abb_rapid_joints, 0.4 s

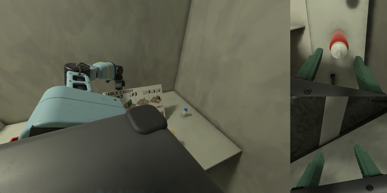R joints 49 108 -38 128 99 -83 51, 271 -475 265, 8 -4 -100, 42 91 -1, 55. L joints 65 101 -78 65 104 -75 -62, 197 790 152, 0 0 -100, 41 91 0, 56. Torso joints 517. Base. Head 62 35. Camera 53 78 609, 39 72 -57, 88 -47 0
T_ROB_R: MoveAbsJ [49.1,107.7,-37.9,128.1,99.3,-83.0,51.4], vmax, fine, tool0;
T_ROB_R: g_MoveTo 54.6;
T_ROB_L: MoveAbsJ [64.6,101.2,-77.5,64.8,104.2,-74.8,-61.6], vmax, fine, tool0;
T_ROB_L: g_MoveTo 55.9;
Set_torso [517.2];
Set_base [0.0,0.0,0.0];
Set_head [61.9,35.0];

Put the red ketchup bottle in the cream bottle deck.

T_ROB_L: MoveAbsJ [63.1,99.3,-81.5,63.0,106.9,-70.1,-62.8], vmax, fine, tool0;
T_ROB_L: g_MoveTo 49.9;
Set_base [0.0,-0.1,0.0];
